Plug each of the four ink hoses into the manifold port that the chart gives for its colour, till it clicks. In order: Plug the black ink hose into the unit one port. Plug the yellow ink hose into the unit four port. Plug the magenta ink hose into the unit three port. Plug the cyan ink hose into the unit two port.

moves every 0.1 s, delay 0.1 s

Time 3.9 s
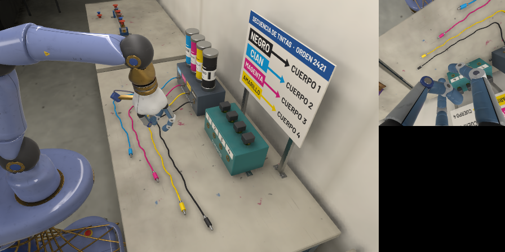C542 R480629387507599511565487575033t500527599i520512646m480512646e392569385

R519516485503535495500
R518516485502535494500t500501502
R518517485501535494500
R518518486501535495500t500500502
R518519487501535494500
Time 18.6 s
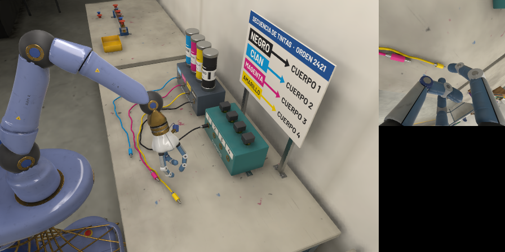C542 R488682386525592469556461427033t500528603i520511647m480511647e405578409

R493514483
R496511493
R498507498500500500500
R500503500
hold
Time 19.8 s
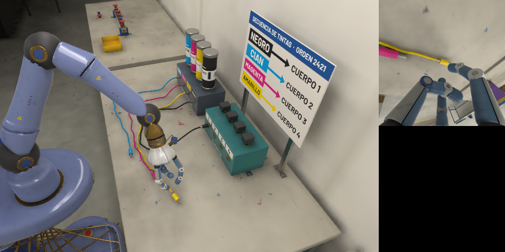C542 R486690381524592468554460426033t500528602i519511647m480511647e409581411

R501522500
R501517501
R500512500
R500507499
R500504499
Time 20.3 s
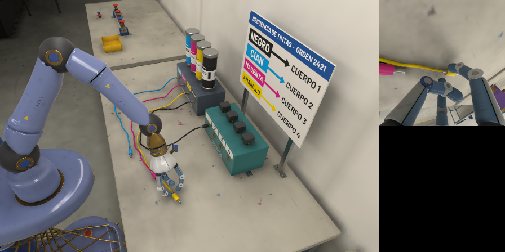C542 R486699381524592468554460426033t500528602i519511647m480511647e414585414

R500502500
hold
hold
Ri493496500m507496501
Ri493496501
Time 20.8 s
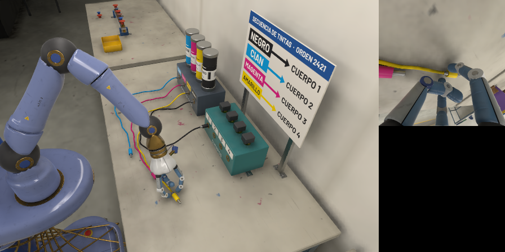C542 R486700381524592468554460426033t500528603i519511647m480511647e414585414

Ri493496501
Ri492495499m508496499
Rm507496499
hold
Ri494497498m507496498
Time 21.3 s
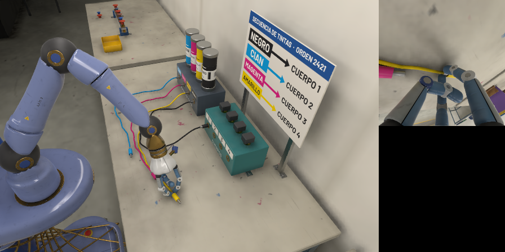C542 R486700381524592468554460426018t500528602i510505648m489506648e414585414

Ri491497496m510495496
Rt500500499i488496495m512495495
Rt500500498i485497493m514495493
Ri483497492m515496492
Ri483499492
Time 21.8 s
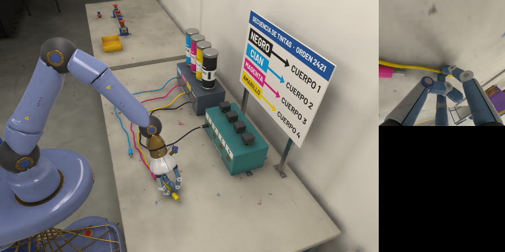C542 R486699381524592468554460426016t500528601i510503648m491504648e414585414

hold
R500498500
R500495500
R501490500
R502486501
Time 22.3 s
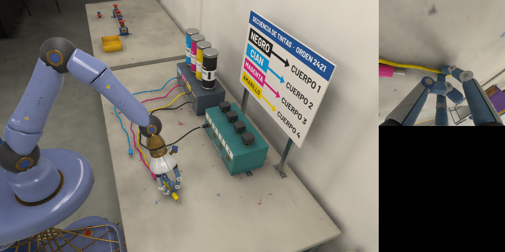C542 R486698381524592468554460426016t500528601i509503648m491504648e413584413

R503483502
R503483503
R501489502
hold
hold
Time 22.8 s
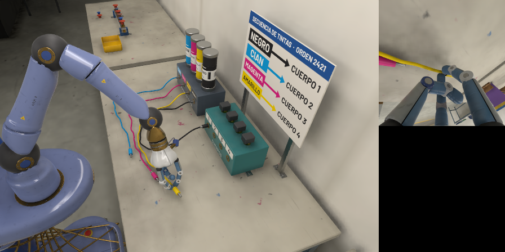C542 R487691382524592468554460426016t500528601i509503648m491503648e410581412

hold
R501495501500497500500
R503490503500494500500
R506487506500491500500
R510486510500487500500
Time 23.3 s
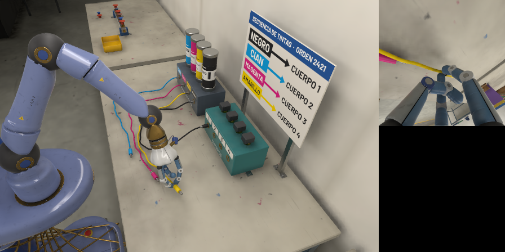C542 R489688384526592470559460430016t500528601i509503648m491503648e408580410

R513488512500483500500
R514491513500481500500
R514496512500480500500
R513498510501479500500
R513500509501478500500
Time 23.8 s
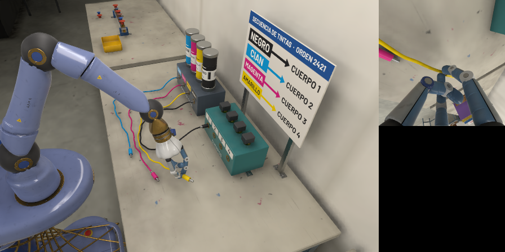C542 R496684390534592481579461454016t500528601i509503648m491503648e408578404

R513501508501479500500
R512501507500479500500
R512501506500479500500
R513501506501479500500
R515502506501479500500
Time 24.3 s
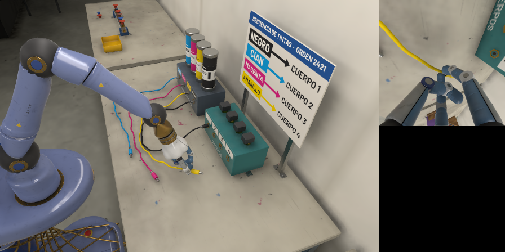C542 R502685394539592493591461483015t500528601i509503648m491503648e411578397

R516502506501479501500
R517501507500479501500
R520501508500479500500
R523502508501479500500
R525502508501483500500
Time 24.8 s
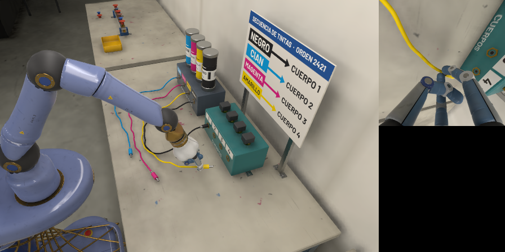C542 R513686399537593509590462521016t500528601i509504648m491503648e421582385

R524501508501488500500
R519500507
R514500505500497499500
R509500503500499499500
R505501503
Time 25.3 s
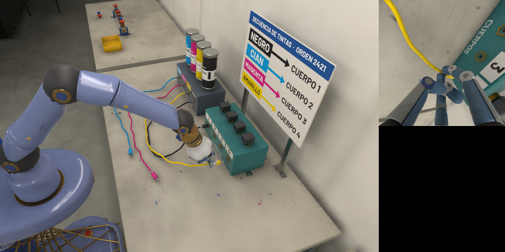C542 R522687403535593513587462532015t500528601i509504648m491503648e428588383

hold
R501500500
hold
hold
hold
R502499506
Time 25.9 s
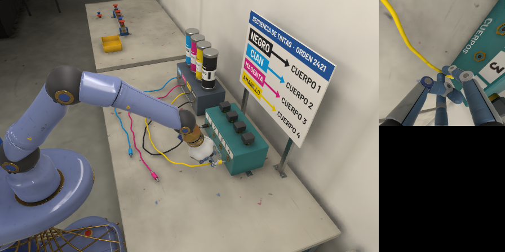C542 R523687403536592514587462531016t500528601i509504648m491503648e428588383

R506498511
R508498510
R507499504
R506500500
R505500498
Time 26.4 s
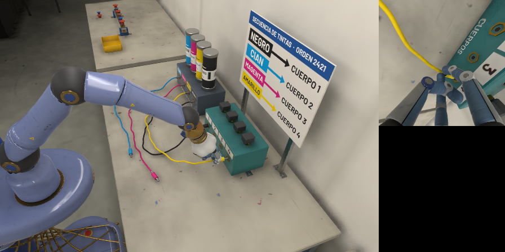C542 R526686406536592513587462531015t500528601i509504648m491503648e430590385

R504499497
R505499497
R506499499
R508500501
R510500503
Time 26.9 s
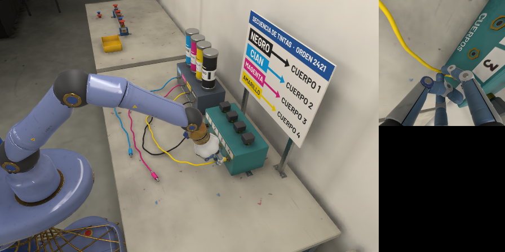C542 R528686405535593514587462531015t500528601i509502647m491501647e432591385

R511500504
R511499504
R511500503
R510500503t500499498i497512501m503512501
R509500503i500514502m501513502
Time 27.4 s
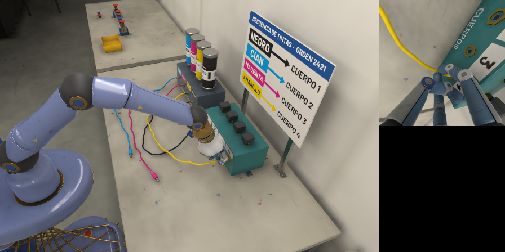C542 R532686406535593513587463531016t500528600i509496645m491495645e434594386

Rt500500499i502515503m500514502
Ri503516504m499514503
R501500501t500500501i503516505m499515504
R496500499t500500502i501515505m500514505
R493501498i493502499m507507500
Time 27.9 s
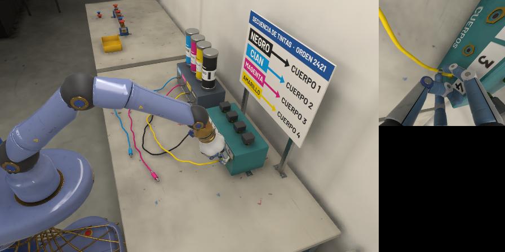C542 R532686406536592513587462531023t500528600i513509649m487507649e434594386

R492501498t500501502i488494495m513500496
Ri489492495m514495494
R497501499t500500498i491495496
Ri492498497m512493494
R499501500i492500497m511492494
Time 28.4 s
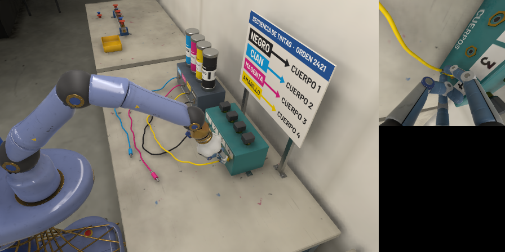C542 R530686406536592514587461531021t500528600i511507649m489510649e433592385

Ri502503499m501505499
Ri506505500m496509500
Rt500500501i506504499m496510499
Rt500500502i508504500m494508500
Ri504501500m494501501
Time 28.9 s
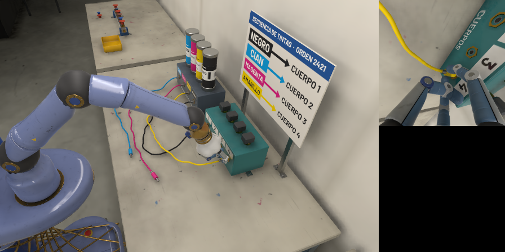C542 R530686406536592514587462531032t500528600i517512648m486518648e433592385

Rt500500502i502500500m495496500
Ri501499499m497494499
Rm498495498
hold
hold
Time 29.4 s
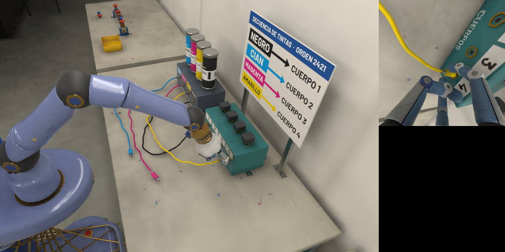C542 R530686406536592514587462531033t500528602i519511647m481512647e433592385

Ri500500499
hold
hold
R498493500
R495486500
R486479499500502500500
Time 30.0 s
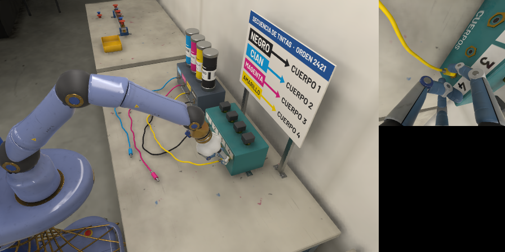C542 R529683406536592514587462531033t500528602i519511646m480512647e431591385

R476476499500506500500
R460479500500515500500
R449487501500523500500
R448494501500529500500
R454499500500532501500
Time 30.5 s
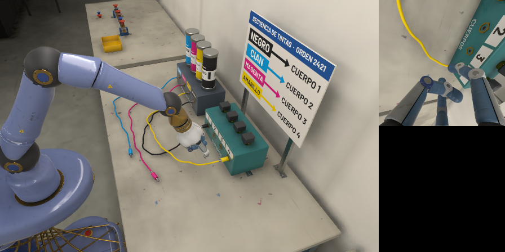C542 R511675405539592505591461509033t500528602i519511646m480512647e416580389

R460503500500534501500
R464504501499534500500
R464504501499534500500
R462505500499534501500
R456507499499533501500
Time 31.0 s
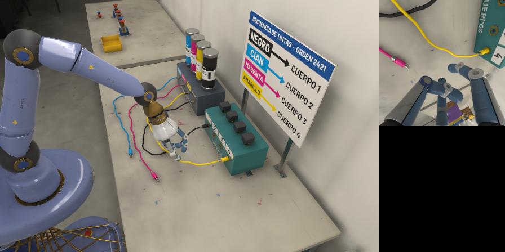C542 R488677404534592481578461451033t500528602i519511646m480512647e400574402

R453510500499531500500
R455513500499525500500
R462517500499518501500
R474517500499510501500
R484515500
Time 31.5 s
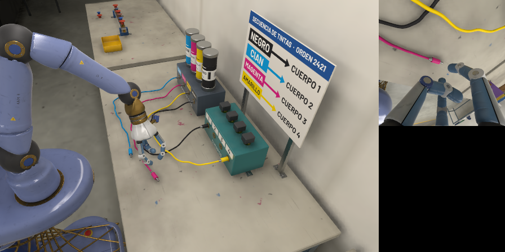C542 R467684404525592469554460426033t500528602i519511646m480512647e393573406

R492511500
R497507500
hold
hold
hold
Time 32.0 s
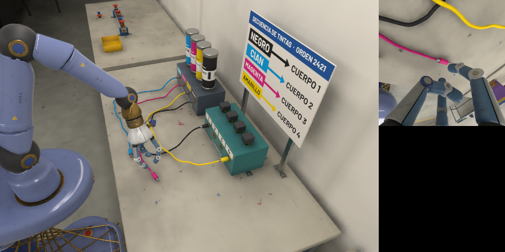C542 R465687404524592468554460426033t500528602i519511646m480512647e394573407

R500509501
R500519501
R501524501
R501522501
R500518500
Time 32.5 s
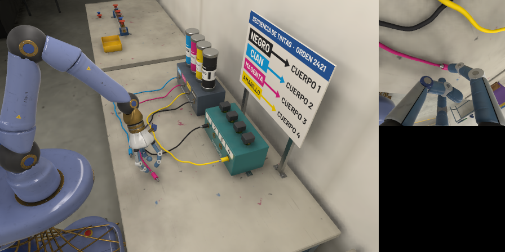C542 R465695404524592468554460426033t500528602i519511646m480512647e397576412

R500513500
R500508500
R500505500
hold
hold
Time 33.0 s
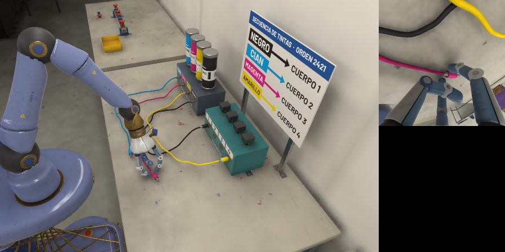C542 R465700404524592468554460426033t500528602i519511646m480512647e400579416

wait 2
Ri494496501m506496501
hold
Ri493496501m506496501
Ri493496500m508495499
Ri493496499m508495499
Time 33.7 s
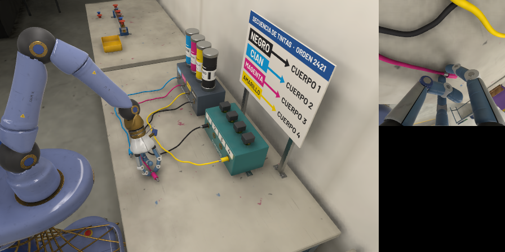C542 R465700404524592468554460426024t500528602i513507648m486509648e400579416

Ri491495498m508495499
Ri490494497m508494498
Ri489494495m509494496
Ri486493492m509494496
Rt500500498
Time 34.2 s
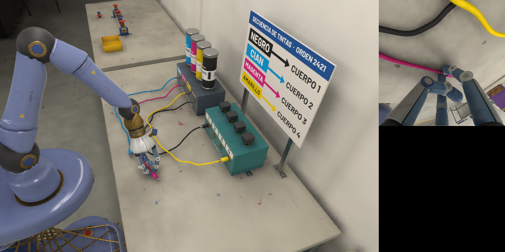C542 R466699404524592468554460426017t500528602i509504649m489505649e400579416

Rt500500497i487495492
Ri487497493
Ri486499493
R499500500t500500501i486500493
R500496500i486501493
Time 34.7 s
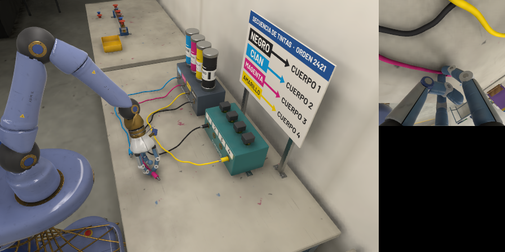C542 R466699404524592468554460426017t500528599i508503647m489505649e400578416

R501491500t500500502i487502493
R502485500t500500502i488502494
R504482500t500500501i491501495
R505482500t500500498i501498501
R504489500i505497502
